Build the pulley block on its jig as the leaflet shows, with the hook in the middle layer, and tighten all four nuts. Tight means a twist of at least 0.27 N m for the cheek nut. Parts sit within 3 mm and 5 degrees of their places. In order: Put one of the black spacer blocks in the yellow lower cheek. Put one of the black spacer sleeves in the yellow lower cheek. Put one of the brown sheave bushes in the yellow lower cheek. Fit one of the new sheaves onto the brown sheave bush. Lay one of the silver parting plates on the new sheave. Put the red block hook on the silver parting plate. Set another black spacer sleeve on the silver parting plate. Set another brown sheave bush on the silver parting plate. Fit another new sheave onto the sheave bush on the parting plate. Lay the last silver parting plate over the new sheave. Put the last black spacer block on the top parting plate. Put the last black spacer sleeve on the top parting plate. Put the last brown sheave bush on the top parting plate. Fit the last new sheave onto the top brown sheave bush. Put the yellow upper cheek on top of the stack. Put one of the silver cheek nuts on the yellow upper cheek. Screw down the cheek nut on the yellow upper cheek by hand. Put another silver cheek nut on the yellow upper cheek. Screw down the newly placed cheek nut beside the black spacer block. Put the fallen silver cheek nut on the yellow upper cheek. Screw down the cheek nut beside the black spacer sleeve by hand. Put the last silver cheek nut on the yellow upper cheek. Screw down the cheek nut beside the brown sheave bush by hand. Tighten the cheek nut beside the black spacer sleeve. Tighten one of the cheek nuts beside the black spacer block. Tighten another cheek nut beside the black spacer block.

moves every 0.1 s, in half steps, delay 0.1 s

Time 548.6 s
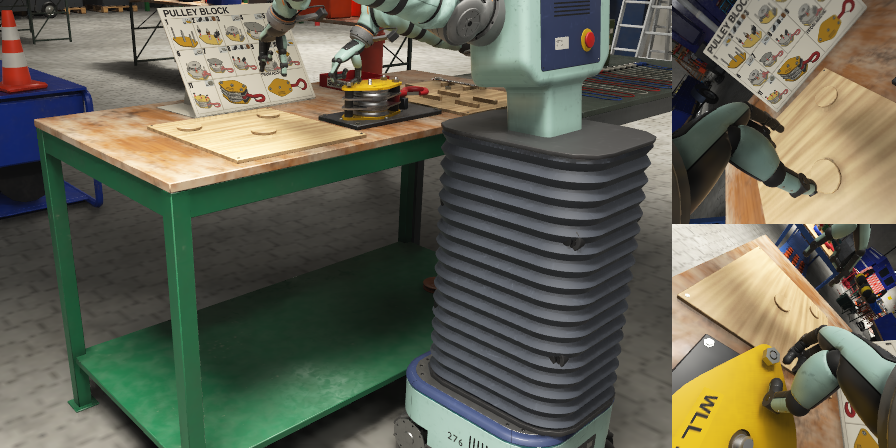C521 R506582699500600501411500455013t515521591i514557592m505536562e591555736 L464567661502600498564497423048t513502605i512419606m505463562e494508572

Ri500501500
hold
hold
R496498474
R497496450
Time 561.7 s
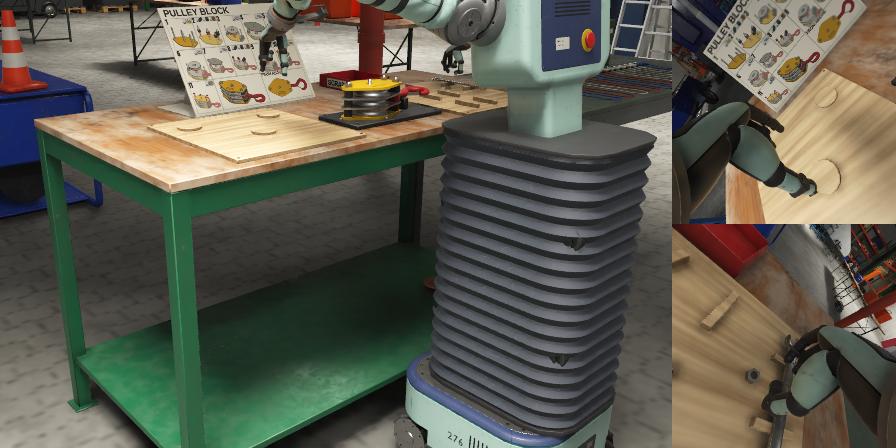C521 R594591808501600501456500590016t514519591i514560591m505536562e672549757 L464566661501600498564497423048t513502605i512419606m505463562e494508572

hold
R497512495
R491528494500498500500
R489538493
R492542492
R497534495
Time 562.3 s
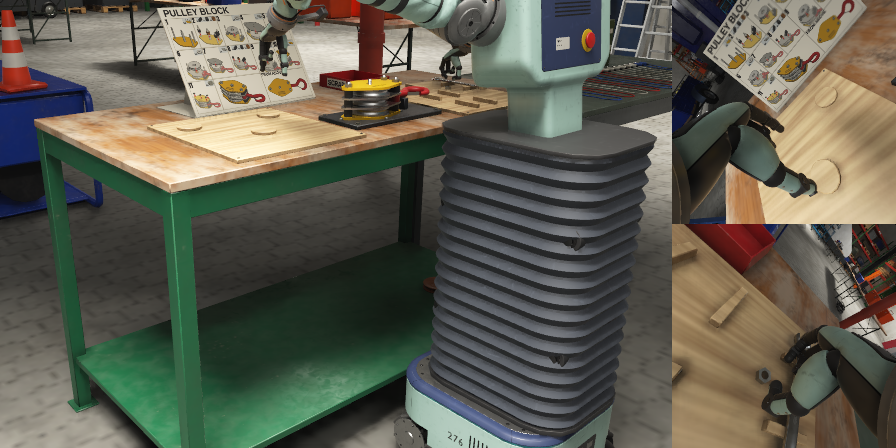C521 R592596807502600501455500589016t514519591i514560591m505536562e671552757 L464566661501600498564497423048t513502605i512419606m505463562e494508572

R500524498
R500512498
hold
hold
hold
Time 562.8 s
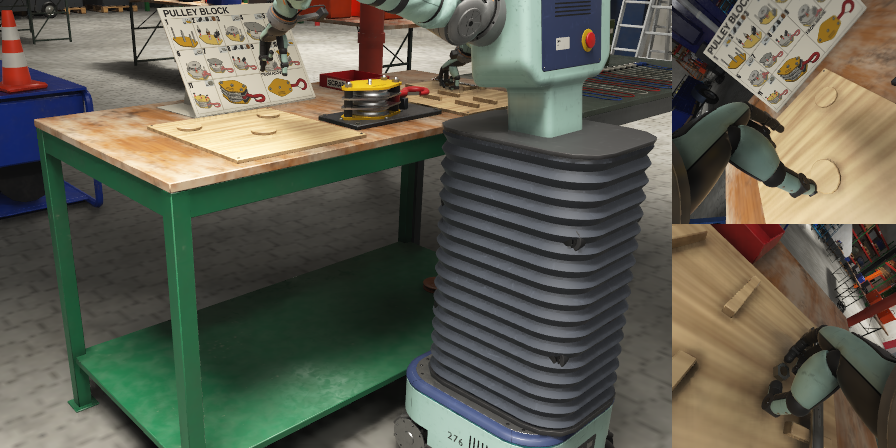C521 R591602807501600501455500589016t514519591i514560591m505536562e670555756 L464566661501600498564497423048t513502605i512419606m505463562e494508572

Rt500506500i500495501
R502498499t501511500i501489501
Rt500502500i500499500
Rt500503498i500498498m500500498
Rt500502498i500499498m500500497
hold
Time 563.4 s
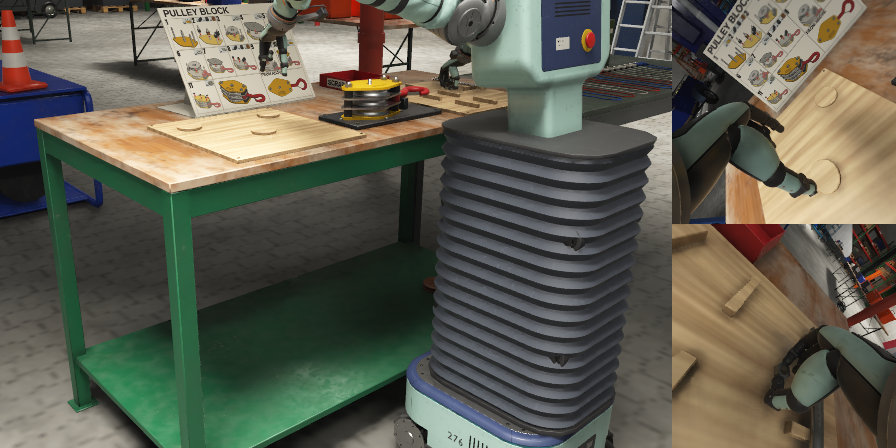C521 R592603807501600501455500589007t514526590i515554590m505536560e670555756 L464566661501600498564497423048t513502605i512419606m505463562e494508572

R502496500m500500497
R502494500t500502500i500497500m500500497
R502492499
R500492498t501503499m500500497
R500492498t501504499i501497499
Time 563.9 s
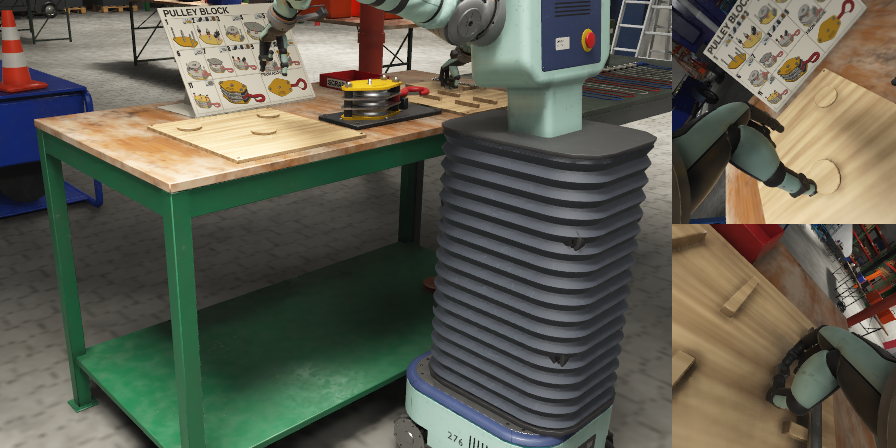C521 R592602807501600501455500589005t514527590i515553591m505536556e670555756 L464566661501600498564497423048t513502605i512419606m505463562e494508572

R502490499m500500498
R502486500m500501498
R502486499i500496499
R502488499
Rm500501499
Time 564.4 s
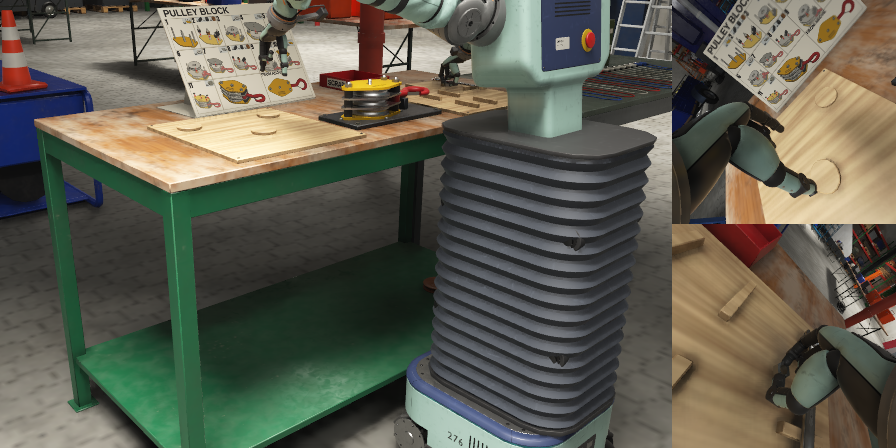C521 R592600807502600501455500589005t515527590i515553591m505537553e670554756 L464566661501600498564497423048t513502605i512419606m505463562e494508572

R500496498
hold
hold
R496490491500488502500
R490482481500474502500
R486478474500470500500
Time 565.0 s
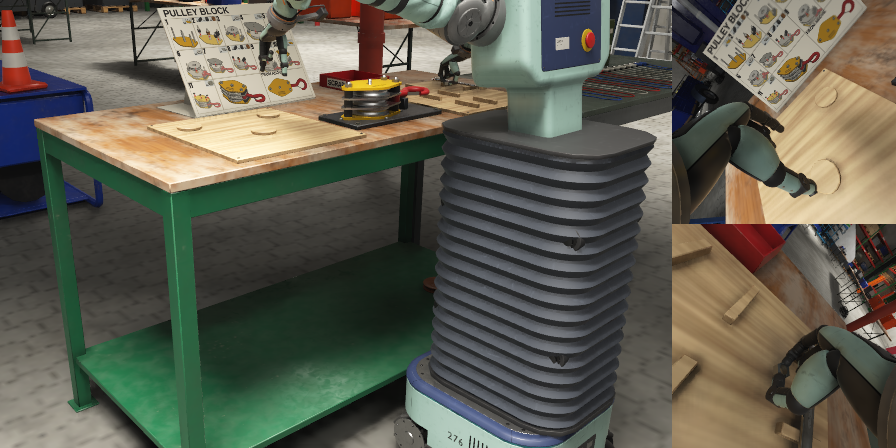C521 R591598806501600501449499586006t515527590i515553591m505538553e671553756 L464566661501600498564497423048t513502605i512419606m505463562e494508572

R483476469500470500500
R479480466500472500500
R472484461500472500500
R467488449498470500500
R463492440498470500500
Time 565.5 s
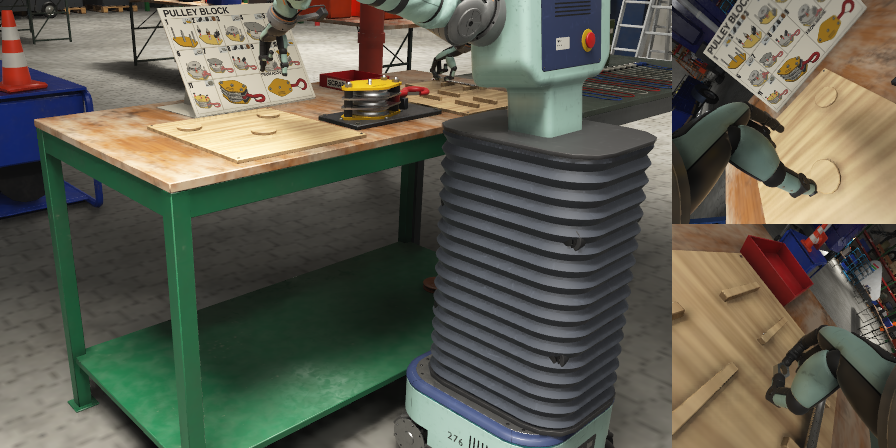C521 R584594797501600502427499569006t515527590i515553591m505538553e671551757 L464566661501600498564497423048t513502605i512419606m505463562e494508572

R459492431500472500500
R452488423500472502500t500504499i501495498
R449484420498470501500
R449480420498472500500
R458474433500478500500
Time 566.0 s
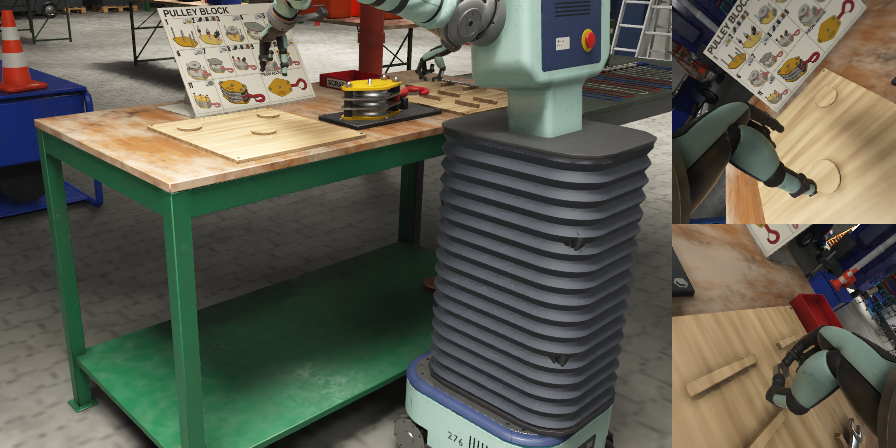C521 R569591775501600502410500544006t515527591i515553591m505538553e663553759 L464566661501600498564497423048t513502605i512419606m505463562e494508572

R467470449500482502500
R471470456500484502500
R470470454498484500500e464502504
R462458442498480500500
R453448427500474500500
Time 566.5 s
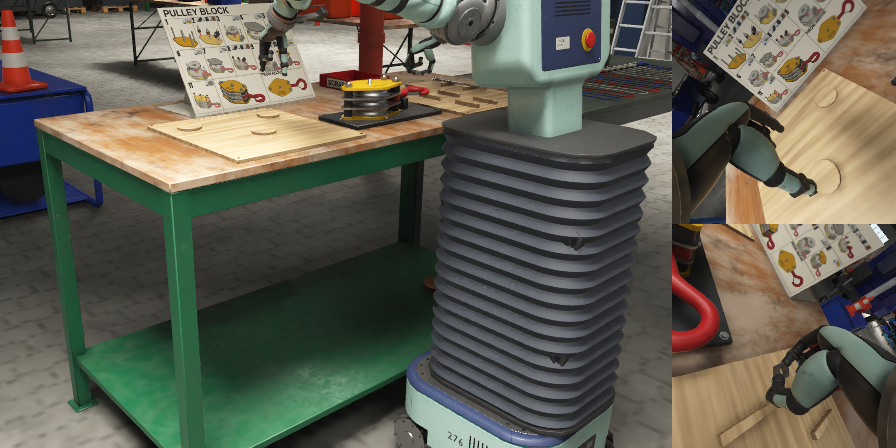C521 R560584763500600501404500530006t515527591i515553591m505538553e656553760 L464566661501600498564497423048t513502605i512419606m505463562e494508572

R451454421500472500500
R451466421500472502500
R450480416498470501500
R447490412498470500500
R447494412500472500500
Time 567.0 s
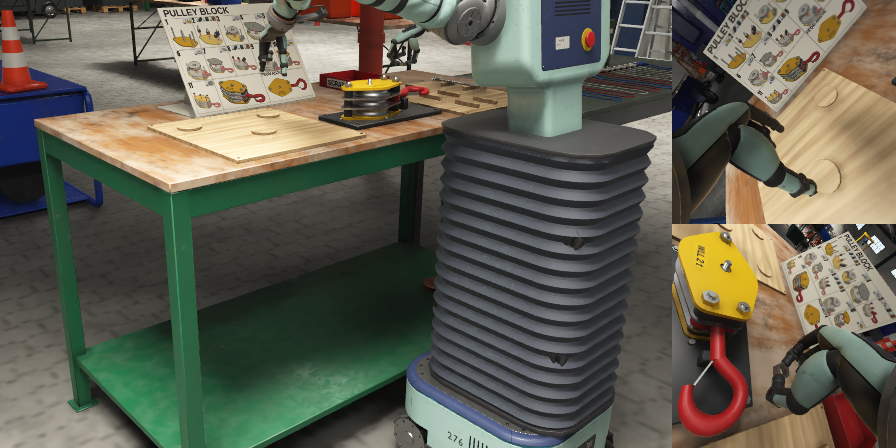C521 R545575741500600501400500503006t515527591i515553591m505538553e638550762 L464566661501600498564497423048t513502605i512419606m505463562e494508572

R446498413500472502500e423516478
R449498418500470502500e426516472
R454496425500470502500e431510471
R460498433500472502500
R467500441500472502500
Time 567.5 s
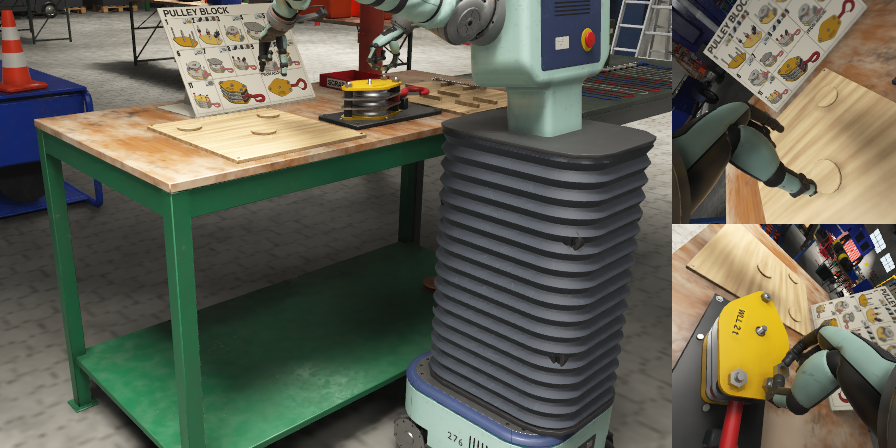C521 R530575718500600502403500475006t515527591i515553591m505538553e617552756 L464566661501600498564497423048t513502605i512419606m505463562e494508572

R474502455500472502500
R481504467500474502500
R487504474498484501500
R490504481
R491504488
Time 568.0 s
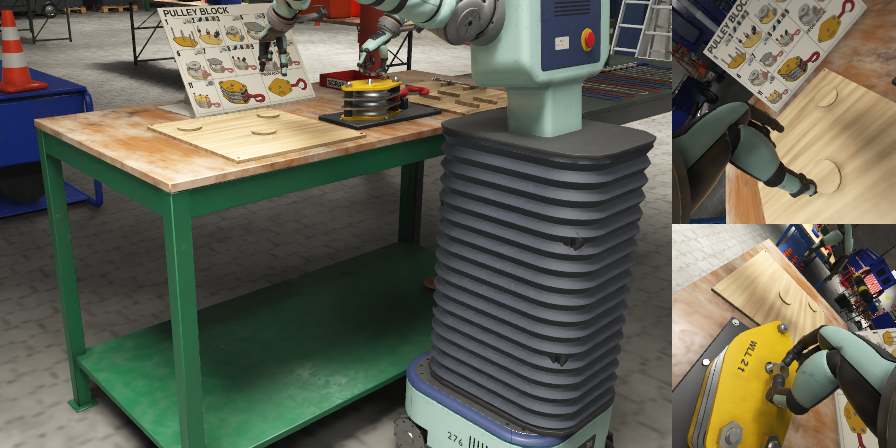C521 R523577708499600501411499455006t515527591i515553591m505538553e607553750 L464566661501600498564497423048t513502605i512419606m505463562e494508572

R494502492
R499498496502500500500
hold
hold
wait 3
R506498499
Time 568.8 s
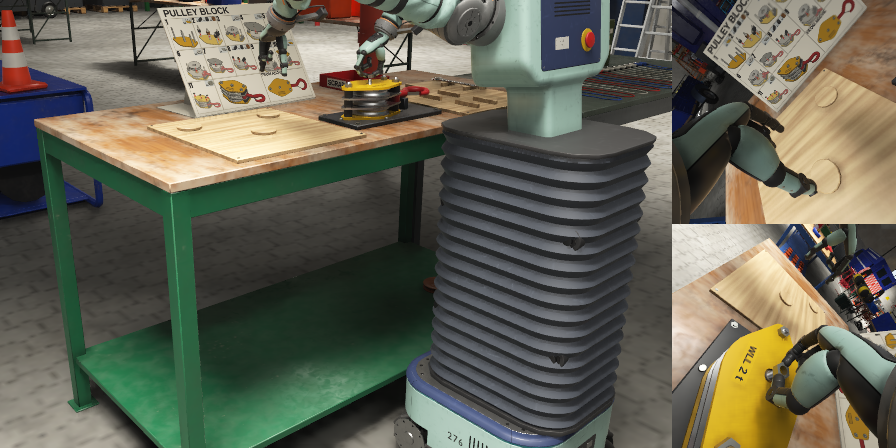C521 R521578706499600501411500455006t515527591i515553591m505538553e605554749 L464566661501600498564497423048t513502605i512419606m505463562e494508572

hold
R504496501
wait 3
R502496499
R500496498
hold
